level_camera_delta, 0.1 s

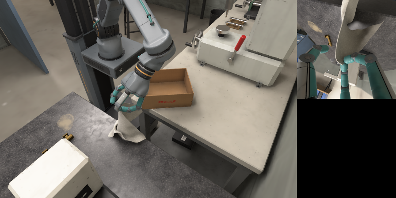R -112 501 411, -53 78 -33, 52 0 -85, 32, tips 0 -58 147, 7 -2 132, -6 -3 132. Camera 771, -2 73 68, 100 3 0

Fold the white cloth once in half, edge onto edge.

R492481498503500495501t500499500i486499491m514498490
